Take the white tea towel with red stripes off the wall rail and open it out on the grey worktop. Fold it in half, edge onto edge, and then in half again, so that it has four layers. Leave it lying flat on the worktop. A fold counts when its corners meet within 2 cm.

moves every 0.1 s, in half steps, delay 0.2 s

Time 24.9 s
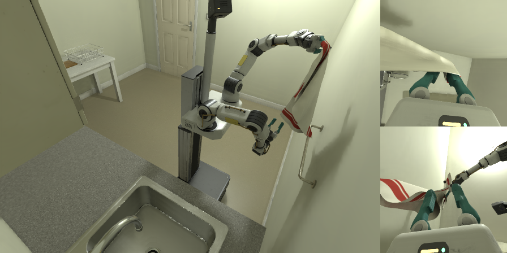C541 R637673468549424542436500577032e583641427 L644563453500493400500400507001e611601567

hold
hold
hold
hold
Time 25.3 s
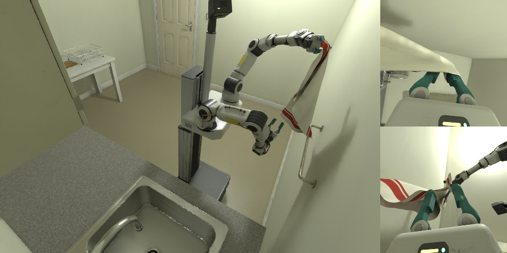C541 R637673468549424542436500577032e583641427 L644563453500493400500400507001e611601567

hold
hold
hold
hold
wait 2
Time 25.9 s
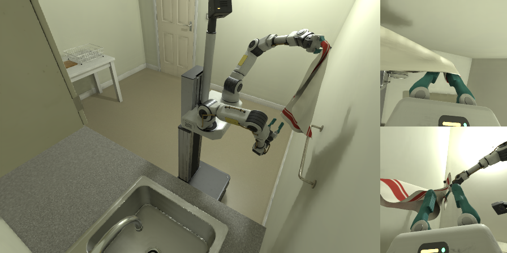C541 R637673468549424542436500577032e583641427 L644563453500493400500400507001e611601567

hold
hold
hold
hold
